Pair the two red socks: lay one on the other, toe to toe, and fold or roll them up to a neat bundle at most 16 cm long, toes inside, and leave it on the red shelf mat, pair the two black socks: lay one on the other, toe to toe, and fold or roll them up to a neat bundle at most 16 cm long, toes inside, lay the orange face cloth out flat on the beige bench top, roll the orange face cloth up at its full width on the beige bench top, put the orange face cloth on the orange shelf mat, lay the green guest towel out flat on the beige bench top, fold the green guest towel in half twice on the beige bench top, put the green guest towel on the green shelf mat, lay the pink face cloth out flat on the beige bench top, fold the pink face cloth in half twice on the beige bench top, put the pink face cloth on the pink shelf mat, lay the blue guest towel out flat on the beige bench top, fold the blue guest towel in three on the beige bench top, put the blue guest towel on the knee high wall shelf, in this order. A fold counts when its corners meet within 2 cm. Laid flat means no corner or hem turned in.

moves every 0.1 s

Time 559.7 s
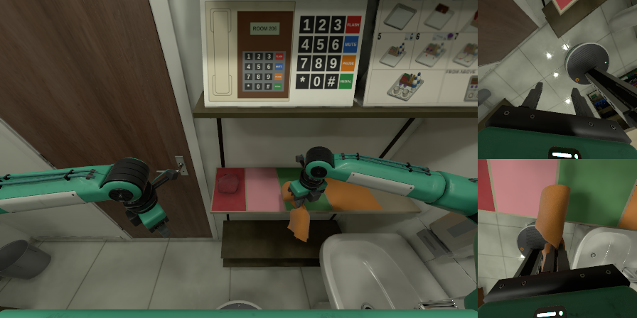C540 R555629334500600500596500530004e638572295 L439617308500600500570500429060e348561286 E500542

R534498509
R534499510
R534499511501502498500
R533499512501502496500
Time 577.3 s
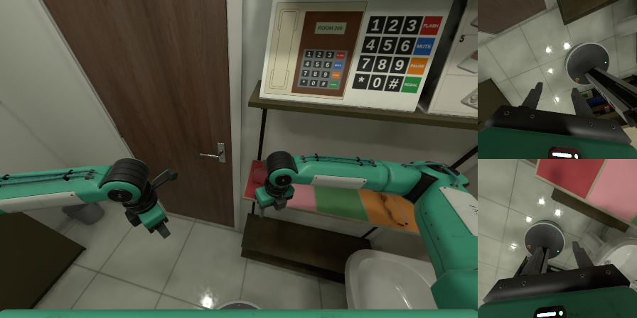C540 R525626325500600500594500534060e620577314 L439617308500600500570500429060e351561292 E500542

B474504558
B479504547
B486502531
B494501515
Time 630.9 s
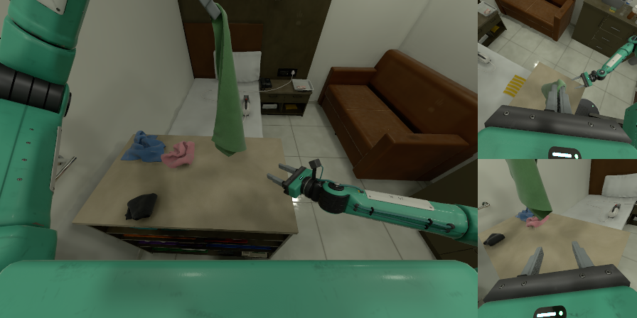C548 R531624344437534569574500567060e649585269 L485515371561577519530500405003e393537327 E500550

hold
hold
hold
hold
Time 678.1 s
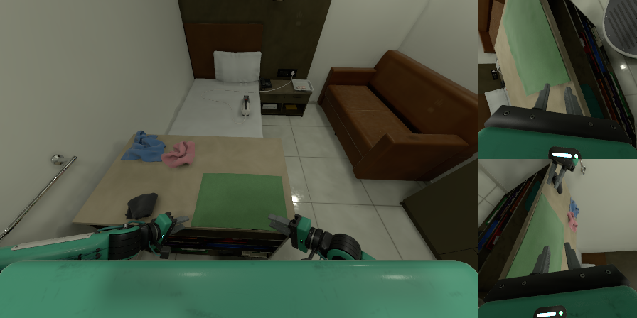C548 R522637302421533552482407532030e632616207 L444659307545574549449567446030e339582251 E500550

R473449505512499526500e503505519
R482450508512503525500e504504520
R492453512510508524500e504504521
R501459518507513522500e504503523
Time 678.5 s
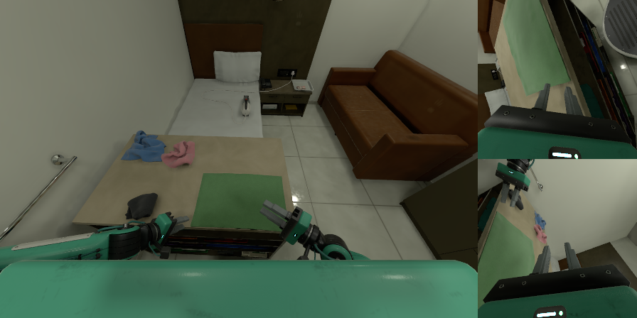C548 R516616307420495560519403517030e632619214 L444659307545574549449567446030e339582251 E500550

R509468521504517518500e504503524
R515482524499520514500e503503524
R519497526494522509500e501505523
R522511525490523504500e500504521
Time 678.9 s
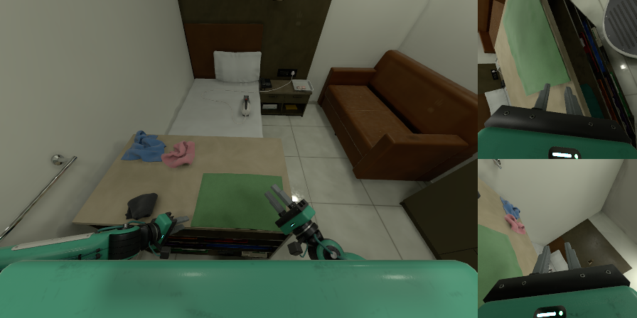C548 R523611317444486582539409511030e633620224 L444659306545574549449567446030e339582251 E500550

R524525521486522499500e500503520
R523536515482520494500e501502520
R522543508479518491500e500502520
R520547501477515488500e500501520
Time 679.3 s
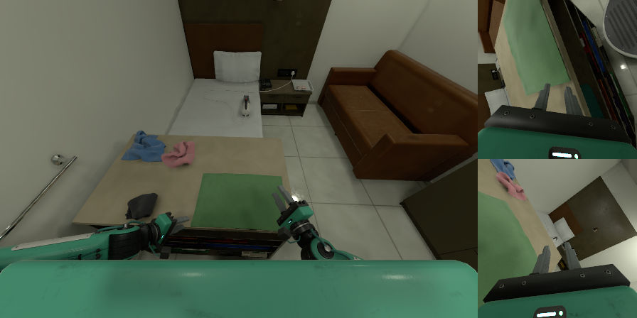C548 R532627323470514594535410525030e634621233 L444659306545574549449567446030e339582250 E500550

R519549494476512486500e500501519
R517547488476509485500e500501518
R516544483476506485500e500500517
R515539480478504486500e500500516
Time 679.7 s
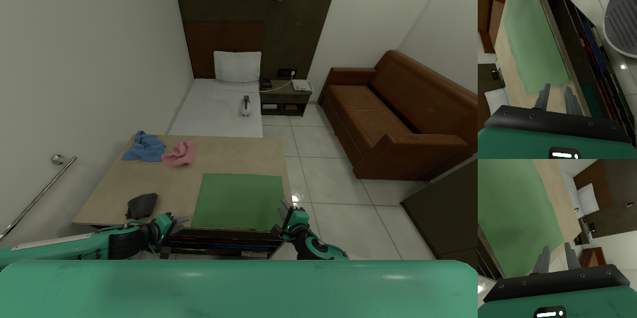C548 R540648318488551585520417553030e634621240 L444659306546574549449567446030e339582250 E500550

R514533479480502486500e500500514
R513527479482501487500e499500512
R511521481484501490500e499499510
R509516484488500492500e499500508
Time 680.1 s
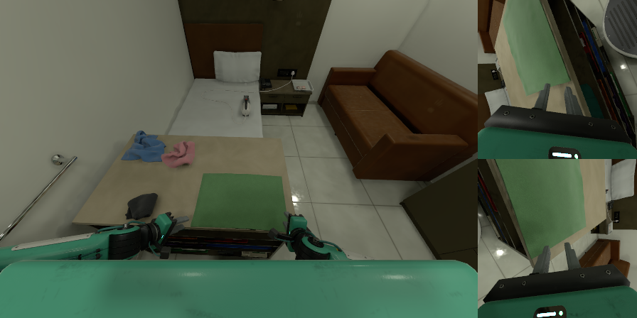C548 R544658310499570571509429570030e634621245 L444660306545574549449567446030e339582250 E500550

R507511487491499493500e500500506
R505506491494499496500e500500505
R502502495497500498500e500500503
hold
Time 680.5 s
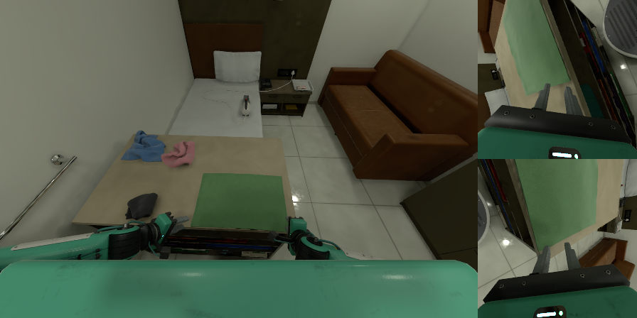C548 R546661306503577564503436577030e634620247 L444659306545574549449567446030e339581250 E500550

hold
hold
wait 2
R500503499501500500504 L502504500500494500504
R500507498501500500509 L504508501500487500509
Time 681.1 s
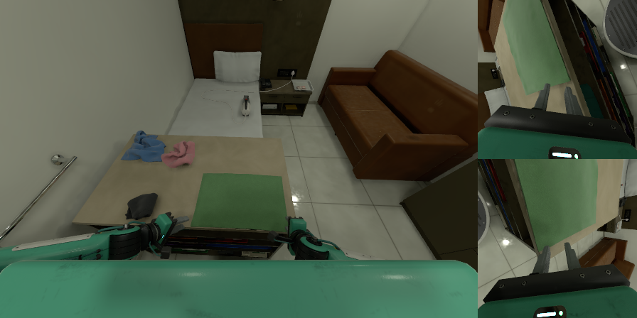C548 R546662306503576564503436576034e634621247 L444660307544574551451567444032e339583250 E500550

R501508497 L505509501500484500500
R501508496501500501504 L504509501500484500504
R501509496 L504510501500484500500
R500508496501500500504 L504510501500484500504
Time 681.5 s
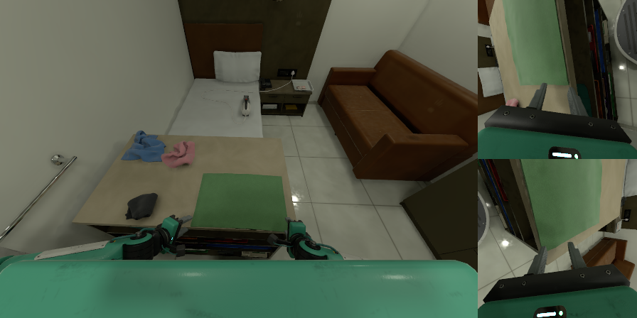C548 R546666305503576565504435576043e634621245 L446665307531574559466567434043e344596250 E500550

R500507497 L504510501500485500500
R500508497501500500505 L504510501500485501505
R500509497 L504509501501484501500
R500508496501500500504 L504509501501484500504
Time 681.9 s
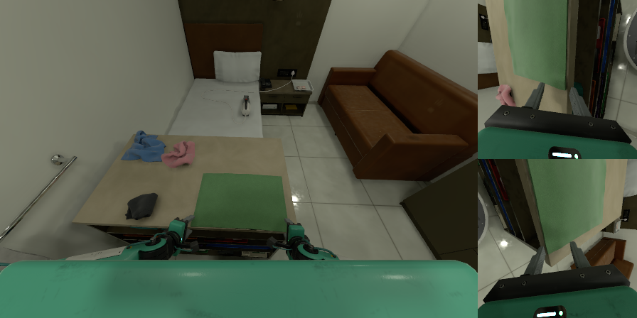C548 R546670304503575566504434575052e634621243 L448669308516574565482567428052e351609249 E500550

R500508497 L504510501500485500500
R500508497 L504509500500486500500
L503505500500491500500
hold
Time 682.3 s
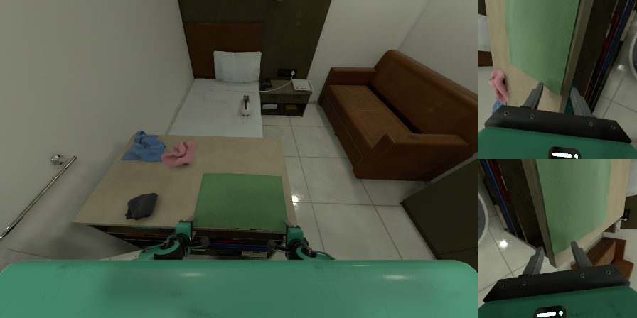C548 R546673304503575567504433574056e633622242 L449673309504574567496567426056e358619247 E500550

hold
hold
R500504499 L500503499
R500508499 L500507498
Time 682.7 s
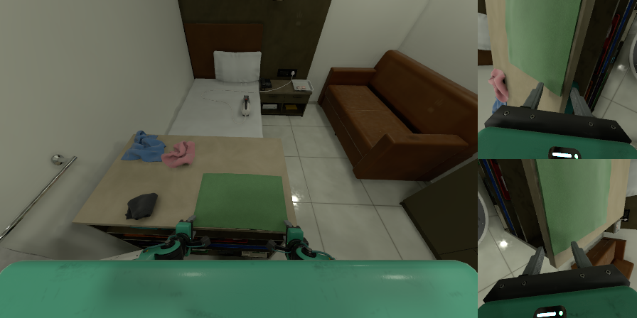C548 R546673304503575567504433574056e633622242 L449673309504574567497567426056e359619247 E500550

R500509499 L500509498
R500508499 L500509498
R500509499 L500509498
R501508499 L500508498
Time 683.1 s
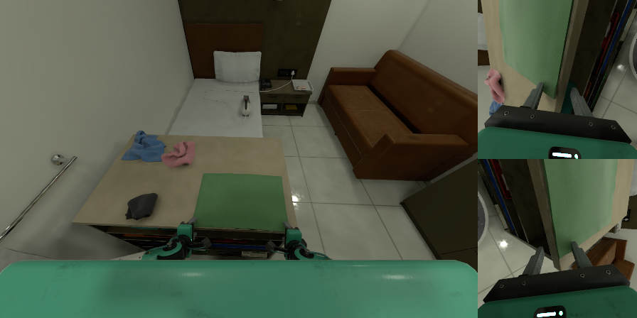C548 R546677304503575567504433574056e632623242 L449677309504574567497567426056e359620247 E500550

R500505497 L500505496
R500502495 L500502494
R500501494500500500500 L499501493
R501501493 L499501492
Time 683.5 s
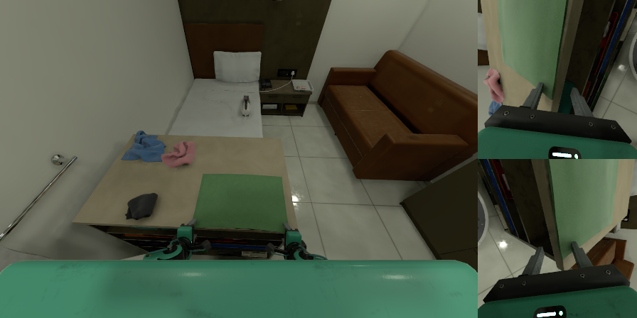C548 R546678302503574567504433574057e632623241 L449678307504574568497568426057e359620245 E500550

R500501493 L500501491
R500501494 L500502491
R500501494 L499502491
R500501494 L499501492e499499501
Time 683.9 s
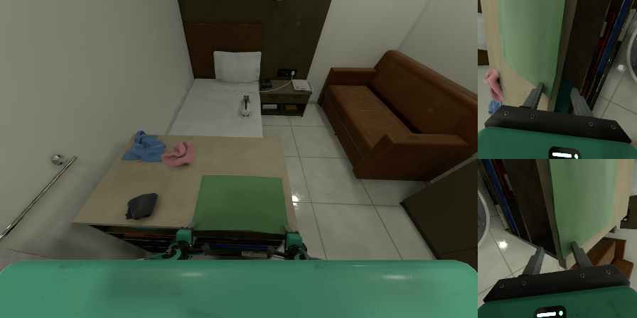C548 R546678301503574568504432574057e633623239 L449678304504573568497568427057e359620244 E500550

R500501495 L499501494e499499502
hold
hold
hold
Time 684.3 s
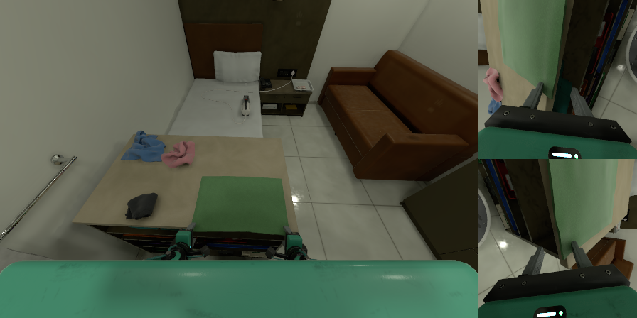C548 R546678300503574568504432574057e633623239 L449678303504574568496568427057e358619244 E500550

R500501496 L500502497
R500501495 L500501495
R500498496 L500498496
R500494498499500500494 L500495498499500501494
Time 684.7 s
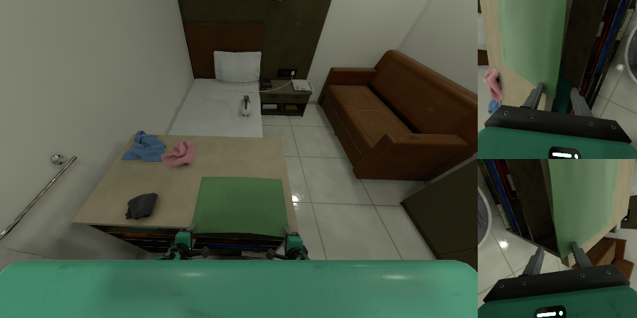C548 R546678298503574567504433574056e633622239 L449678302504574567496567426057e358619244 E500550

R501493503500500500500 L500494504
R501494507501500500495 L501494509501500500495
R501495509 L501494511
R500495509501500500490 L501494510501500500490
